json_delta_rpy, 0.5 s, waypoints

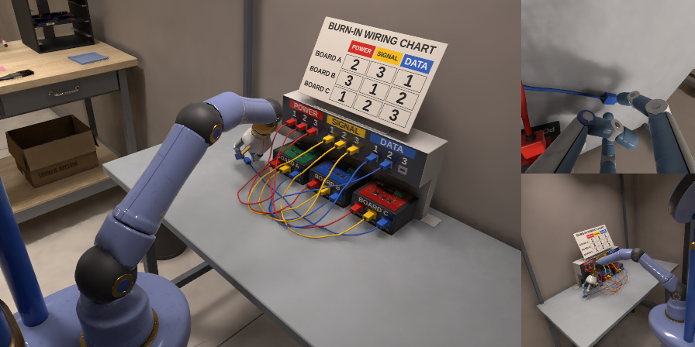R 660 266 889, 17 50 -85, 26 81 53, 33, tips 0 28 102, 20 12 146, -19 11 146. Base. Camera -133 -618 1569, 59 61 -53, 73 -68 3

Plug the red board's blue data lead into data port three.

{"arm": {"position": {"x": -0.5, "y": -0.1, "z": -17.3}, "rotation": {"roll": 0.0, "pitch": -0.1, "yaw": -0.9}, "thumb": {"thumb_x": 0.0, "thumb_y": -0.1, "thumb_z": 0.1}, "index": {"index_x": 0.1, "index_y": 0.1, "index_z": 0.0}, "middle": {"middle_x": 0.4, "middle_y": 0.6, "middle_z": 0.0}}}
